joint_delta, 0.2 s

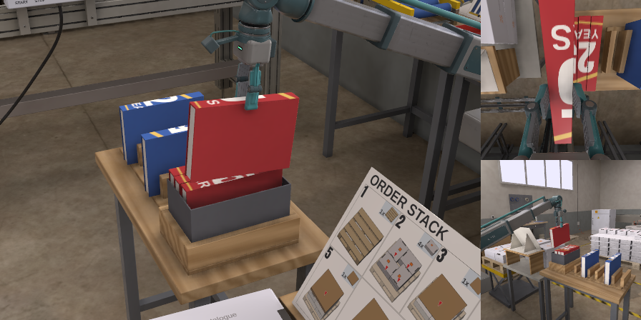R joints 6 111 181 177 1 -105 -5, 835 -73 376, 10 0 -99, 0 -100 0, 34. Torso joints 614. Camera 1401 1028 935, -39 -78 -50, -90 45 1

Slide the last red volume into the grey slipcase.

R495498497497498507504466
